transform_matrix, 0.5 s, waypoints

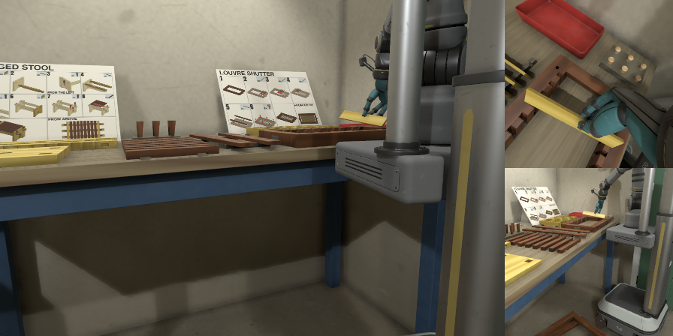R 390 -4 876, 12 60 -79, 19 -79 -58, 1, tips 13 32 104, 20 43 106, 4 47 105. Base. Camera -605 500 893, 98 -13 -17, -14 -99 -2
matrix: 0.975 0.191 0.118 0.390 0.082 -0.794 0.602 -0.004 0.209 -0.577 -0.790 0.876; gripper: 0.001; thumb: 0.013 0.032 0.104; index: 0.020 0.043 0.106; middle: 0.004 0.047 0.105
base: 0.000 0.000 0.000

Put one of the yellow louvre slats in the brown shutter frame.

matrix: 0.992 0.095 0.084 0.390 0.031 -0.826 0.563 0.004 0.122 -0.556 -0.822 0.867; gripper: 0.000; thumb: 0.017 0.053 0.095; index: 0.016 0.029 0.099; middle: 0.004 0.040 0.102
